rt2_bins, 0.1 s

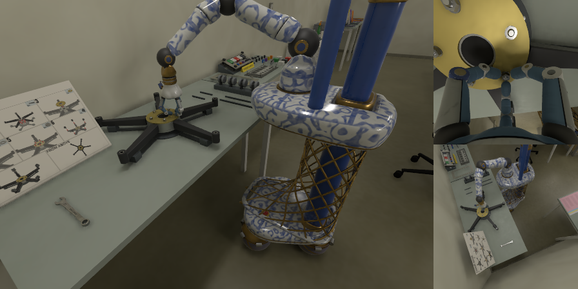R 506 298 853, 0 0 -100, -67 -74 0, 20, tips 0 -18 132, 16 9 132, -15 9 132. Base. Camera -193 917 1296, 50 -66 -56, -81 -58 -3

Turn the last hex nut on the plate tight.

0 128 128 128 128 128 128 229 128 130 128 126 127 128 130 127 128 128 128 128
